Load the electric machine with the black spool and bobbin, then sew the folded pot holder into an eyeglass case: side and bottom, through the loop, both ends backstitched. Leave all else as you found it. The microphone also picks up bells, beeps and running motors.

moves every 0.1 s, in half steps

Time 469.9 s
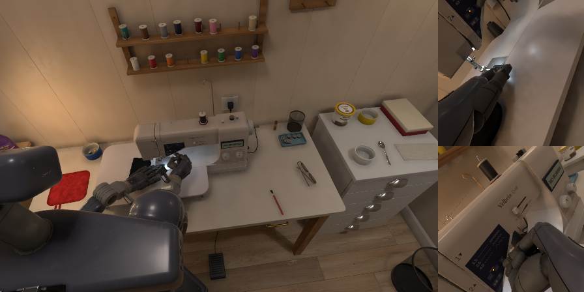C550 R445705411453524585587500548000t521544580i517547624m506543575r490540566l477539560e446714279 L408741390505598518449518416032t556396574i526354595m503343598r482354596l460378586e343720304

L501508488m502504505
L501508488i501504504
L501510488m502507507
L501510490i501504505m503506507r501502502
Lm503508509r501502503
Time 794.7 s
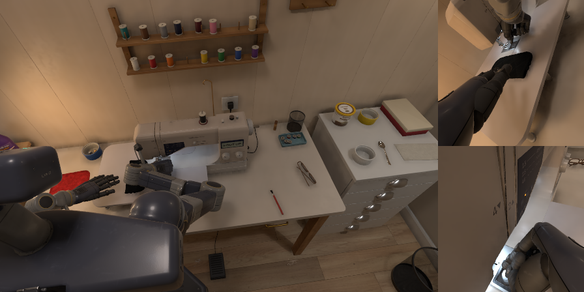C550 R425730415473578556595512528000t521543580i518542623m506544575r490540566l478538560e485699357 L368727369505599515440515422030t556396574i527356597m504347601r482355598l460377585e366719281

Ri499506502
R494514497
R494514497i499507502
Ri498507502
Ri498508503
R496516498i498509503
hold
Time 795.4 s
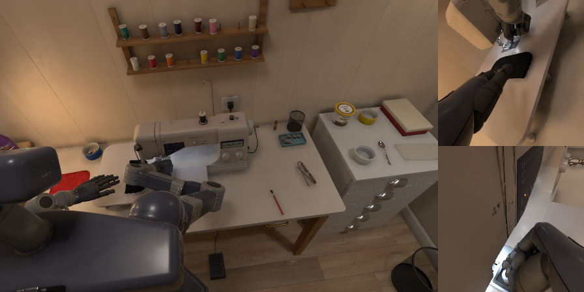C550 R425730415473578556595512528000t521544580i518543623m506544575r490540566l478538560e485699357 L368727369505599515440515422030t556396574i527356597m504347601r482355598l460377585e366719281

Ri498511503
Ri497513504
hold
R500502500500500500500
R498504498498500500500i497515504
R498502496496500498500
R501498492i497514503
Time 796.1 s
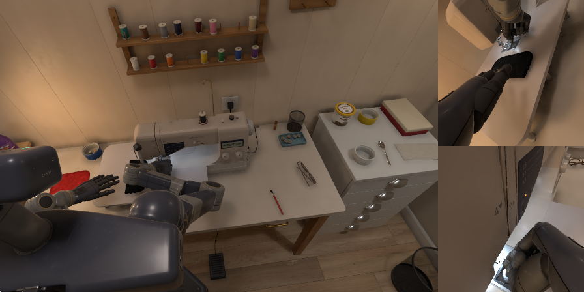C550 R424729415473579556595512528000t521544580i517548625m506544575r490540566l478538560e484699358 L367727370505599515440515422030t556396574i527356597m504347601r482355598l460377585e366719281

R505494491
R505490489
R506488485i499506501
R506488481i500496499
R506492479i501494498
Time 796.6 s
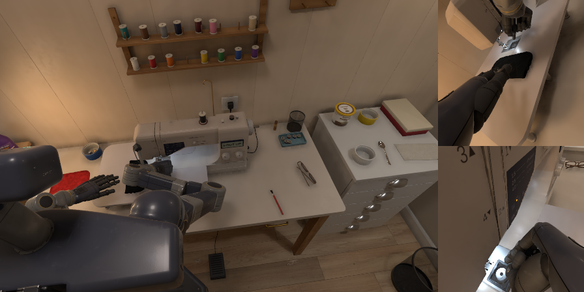C550 R426727412474579555595512528000t521544580i516555626m506544575r490540566l478538560e485699356 L368727370505599515440515422030t556396574i527356597m504347601r482355598l460377585e366719281

R508496479i501495498
R508496481i500498499e506514481
R508498481e503518476
R508498487i500502501e504512480
Ri500502501e503506490
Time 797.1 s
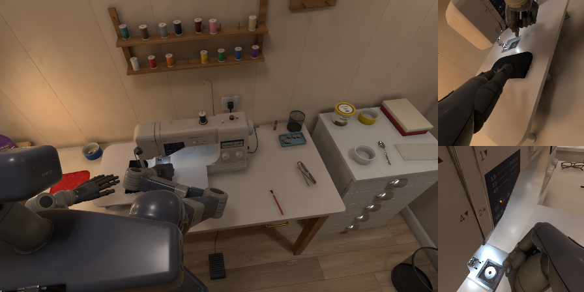C550 R428726407474579555595512528000t521544580i517546624m506544575r490540566l478538560e487702352 L368727370505599515440515422030t556396574i527356597m504347601r482355598l460377585e366719281

hold
R500500498
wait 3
R498500498
hold
R498500498
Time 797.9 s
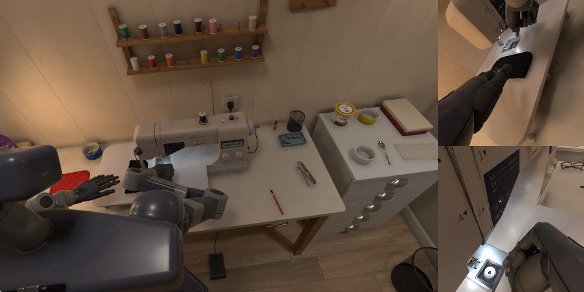C550 R428727407474579555595512528000t521544580i518548625m506544575r490540566l478538560e487702351 L368727370505599515440515422030t556396574i527356597m504347601r482355598l460377585e366719281

hold
hold
R497496494502500498500
R493492489502500496500e486510498
R492488485503502494500e480514496
R490484485505502494500e473518491
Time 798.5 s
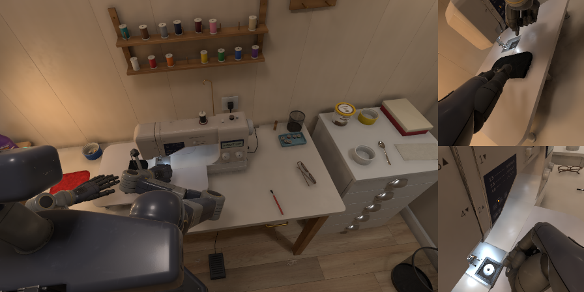C550 R427725405476579556596509528000t521544580i518548625m506544575r490540566l478538560e484704351 L368727370505599515440515422030t556396574i527356597m504347601r482355598l460377585e366719281

R481482488507500495500e449548454
R490488483505502492500e427570413
R500494480501504490500e445548430
R500496486503504492500e471518471
R499496494e489504493
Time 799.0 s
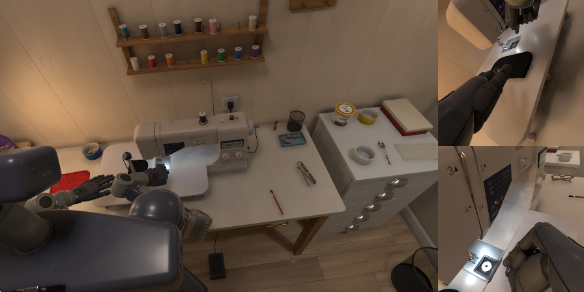C550 R425722401483579559597501526000t521544580i518548625m506544575r490540566l478538560e472715338 L367727369505599515440515422030t556396574i527356597m504347601r482355598l460377585e366719281

hold
hold
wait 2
Rt499500507i498509502
Rt498493527i497525504
Rt495470542i497544502
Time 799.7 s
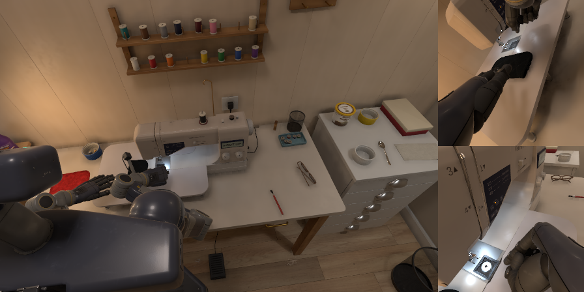C550 R425722401483579560597501526000t520544591i516556627m506544575r490540566l478538560e472715337 L368727370505599515440515422030t556396574i527356597m504347601r482355598l460377585e366719281

Rt495447533i499544499
Ri501535495l501501500
Rt499476501i501518496
Rt500490498
hold
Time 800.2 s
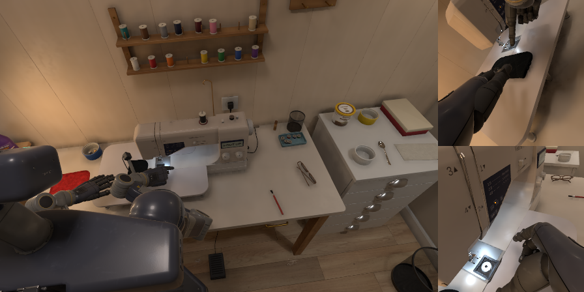C550 R425722401483579560597501526068t515491624i516604624m506544575r490540566l479539560e472715337 L368727370505599515440515422030t556396574i527356597m504347601r482355598l460377585e366719281

Rt500504500i500496501
R498502502t500515501i500489501
R497502506500500498500t499515501i499485501e490502497
R497502508t499512500i499487500e489504495
R497504508t500512500i500488500e491504495
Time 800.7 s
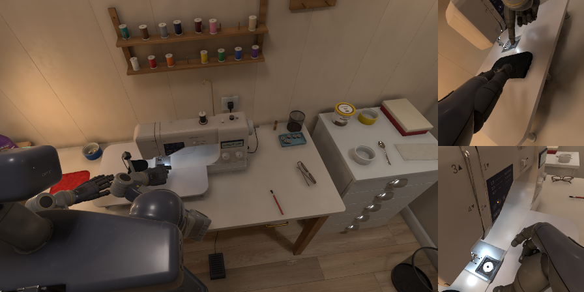C550 R425723402484579560597501525049t515504625i515591625m506544575r490540566l479539560e470716337 L368727370505599515440515422030t556396574i527356597m504347601r482355598l460377585e366719281

R497506508t500513500i500488500
R497506510t500512500i500488500
R496504514500500500500t500510500i500488500
R494504513t500507500i500495500
R495504511t500502500i500496500
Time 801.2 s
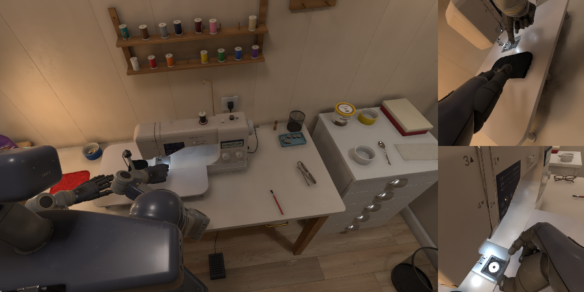C550 R424724406484579559597501526021t515522625i515572625m506544574r490540566l479539560e469715338 L368727370505599515440515422030t556396574i527356597m504347601r482355598l460377585e366719281

R497504510
R497504510t501504499i501493499m500500499r500500499l500500499
R497502510t500501500i500499500m500500499r500500501
R497502508t500505499i500496499r500500499
R497502506t500499500i499502500m500500501r500500501
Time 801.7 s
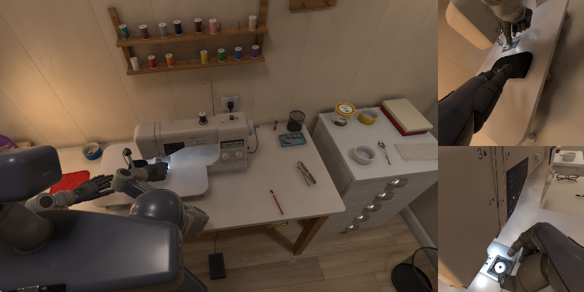C550 R423725409484579559597500525017t515524624i516568625m506544573r490540566l479539559e468715340 L368727370505599515440515422030t556396574i527356597m504347601r482355598l460377585e366719281

Rt500499500
hold
hold
R500502502
R499504506
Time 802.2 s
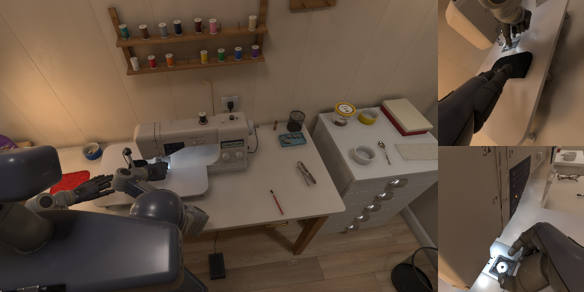C550 R422726410484579559597501525018t515524624i515570625m506544574r490540566l479539559e468714341 L368727370505599515440515422030t556396574i527356597m504347601r482355598l460377585e366719281

R499504508500500498500
R497504510
R497506510500500498500
R497506508
R499506508502500498500
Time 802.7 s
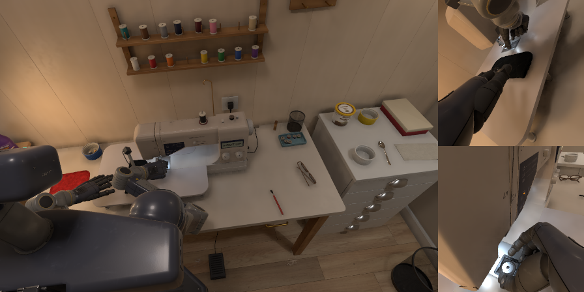C550 R422728413485579560597499525018t515524624i515570625m506544574r490540566l479539559e468714342 L368727370505599515440515422030t556396574i527356597m504347601r482355598l460377585e366719281

R499504506
R500502502
R500500500500500500500
hold
hold
R500502498
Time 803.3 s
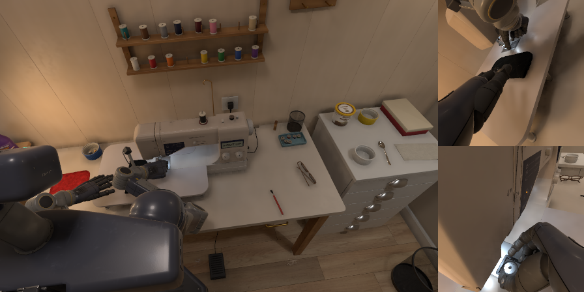C550 R421729414486579560597498525018t515524624i515570625m506544574r490540566l479539559e467713343 L368727370505599515440515422030t556396574i527356597m504347601r482355598l460377585e366719281

R500506498
R500510498
R500508498
hold
R500504500t497499500
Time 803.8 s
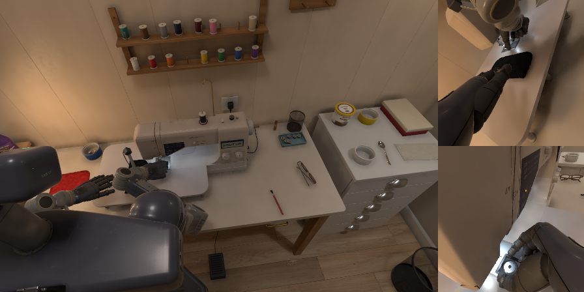C550 R421729414485578560597498525017t517524624i515570625m506544574r490540566l479539559e467714342 L367727369505599515440515422030t556396574i527356597m504347601r482355598l460377585e366719281

hold
Rt496499501i500500501
Rt497499500
Rt499505499i501495499m500500499r500500499
Rt499508498i501491498m500500497r500500497l500500497
Rt499506499i500494498l501500497
R502502498t497496501i499505501m500500501r500500501l500500501
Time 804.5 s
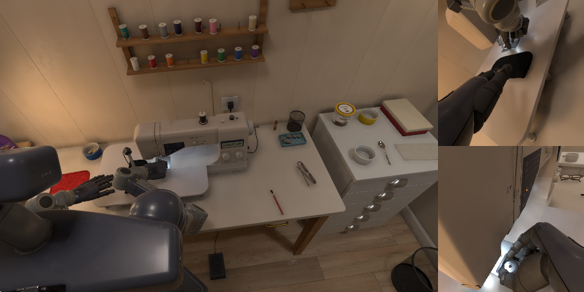C550 R421729414485579560597498525009t517529623i516563624m506544572r490540564l478539557e467714342 L367727370505599515440515422030t556396574i527356597m504347601r482355598l460377585e366719281

Rt497492502l500500502
Rt496491502i499507502
Rt496491501i499506501l500500501
Rt496490501
R498504498t498501501i500496500
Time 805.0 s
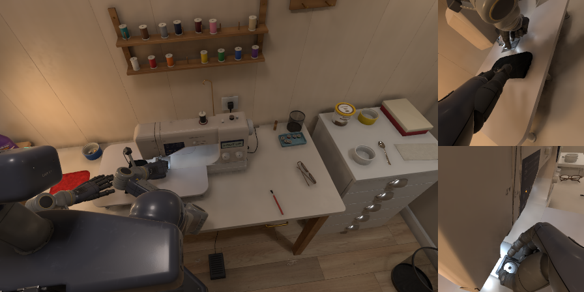C550 R422729414486579560597498525014t516528624i515569626m506544574r490540566l478539559e467714342 L368727370505599515440515422030t556396574i527356597m504347601r482355598l460377585e366719281

R498506498t499502501i500495500
Rt499500500i500494499
Rt499502499
Rt499507498i501492498m500500498r500501498l501500498
Rt500513496i502487496m500500497r500500497
R498506498t500514496i502486496m500500497r500500497l501501497
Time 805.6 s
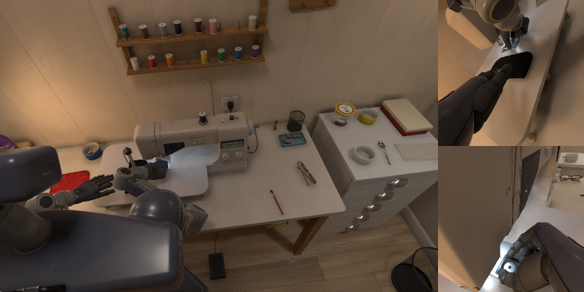C550 R422729414486579560597498525011t517529624i516566625m506544572r490540564l479539558e467714342 L368727369505599515440515422030t556396574i527356597m504347601r482355598l460377585e366719281

Rm500500497r500500497
Ri500496499m500500497r500500497l501500498
R508506501m500500497r500500497l500500498
R502500498500500500500m500500497r500500497l500500498
Rm500500497r500500497l500500498
